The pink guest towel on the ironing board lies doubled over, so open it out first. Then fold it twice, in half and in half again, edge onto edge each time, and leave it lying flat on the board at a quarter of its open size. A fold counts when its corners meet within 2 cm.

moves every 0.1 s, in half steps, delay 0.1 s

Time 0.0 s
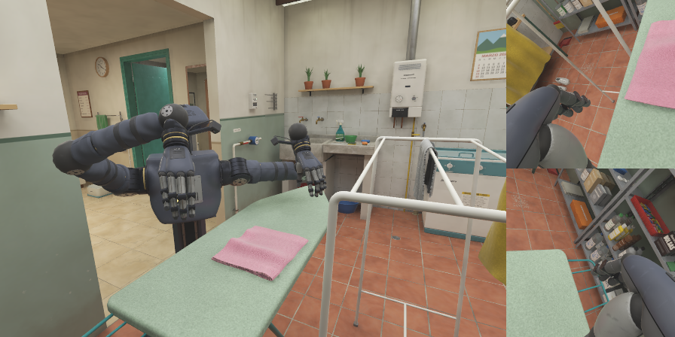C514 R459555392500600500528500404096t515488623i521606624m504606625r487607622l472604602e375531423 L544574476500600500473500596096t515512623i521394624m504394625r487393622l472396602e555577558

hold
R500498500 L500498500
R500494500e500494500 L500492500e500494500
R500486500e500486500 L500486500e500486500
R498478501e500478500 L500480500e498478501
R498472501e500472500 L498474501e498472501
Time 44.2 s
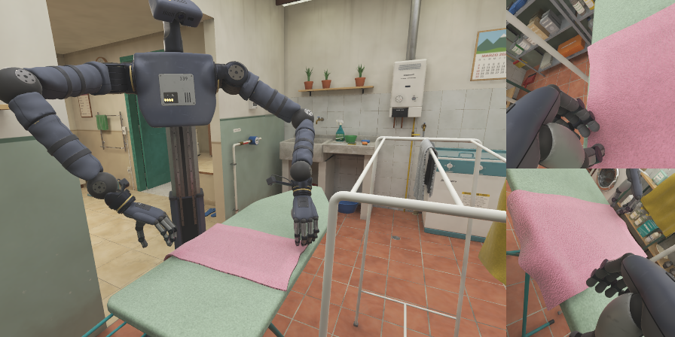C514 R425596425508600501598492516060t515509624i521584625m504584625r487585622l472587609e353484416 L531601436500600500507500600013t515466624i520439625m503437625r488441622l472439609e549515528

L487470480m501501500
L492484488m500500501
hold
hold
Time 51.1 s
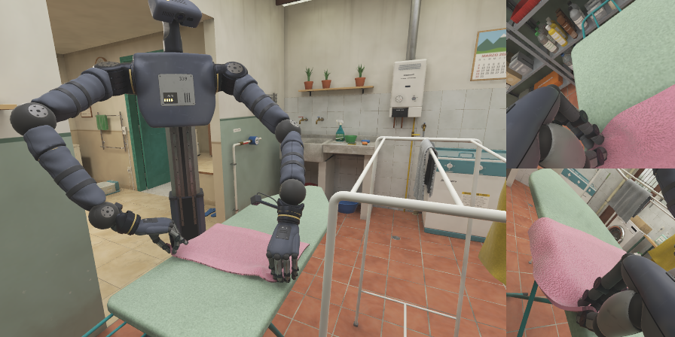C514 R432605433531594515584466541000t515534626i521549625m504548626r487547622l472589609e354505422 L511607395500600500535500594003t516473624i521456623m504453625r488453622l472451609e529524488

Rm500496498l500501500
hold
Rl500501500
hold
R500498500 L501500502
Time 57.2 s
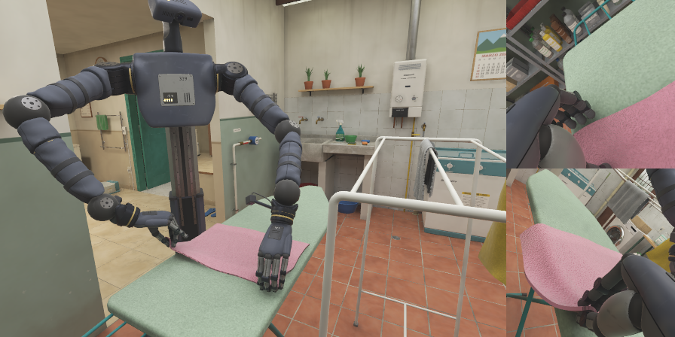C514 R432600433531594515584466541000t515534626i521549625m504548626r487546622l472590609e352501421 L506607396500600500538500592061t515491624i521416626m504416625r488415622l472413609e529525488

hold
hold
Lt500495500i500504500m500504500r500504500l500505500
L501500502t500494500m500505500r500505500l500506500
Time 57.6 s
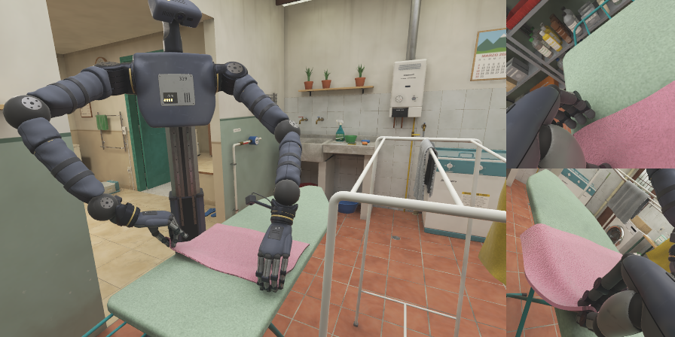C514 R432600433531594515584466541000t515534626i521549625m504548626r487546622l472590609e352501421 L506607396500600500538500592060t515491624i521416626m504416625r488416622l473415609e529525488

Li500504500m500505500r500505500
L502502499i500505500m500505500r500505500l500505500
Lt500495500i500505500m500505500r500505500l500506500
Li500505500m500505500r500505500l500506500
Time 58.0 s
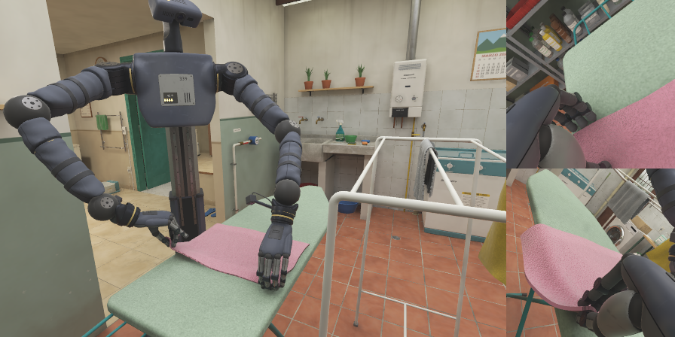C514 R433600433531594515584466541000t515534626i521549625m504548626r487546622l472590609e352501421 L507607396500600500538500592051t515489624i521422626m504423626r488422622l472422609e529525488

Li500506500m500505500r500505500l500506500
Lt500495500i500506500m500505500r500505500l500506500
Lt500494500i500506500m500505500r500506500l500505500
Li500506500m500505500r500506500l500505500
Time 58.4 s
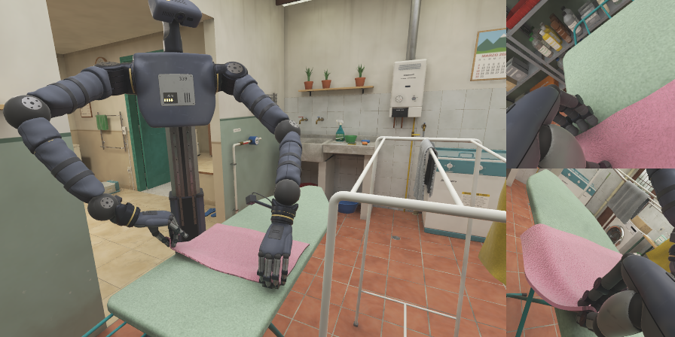C514 R433600433531594515584466541000t515534626i521549625m504548626r487546622l472590609e352501421 L507607396500600500538500592044t515488625i521429626m504429626r488428622l472430609e529525488

Lt500499500i500506500m500505500r500506500l500505500
Li500506500m500506500r500506500l500505500
Li500506500m500506500r500506500l500505500
Li500507500m500506500r500506500l500505500
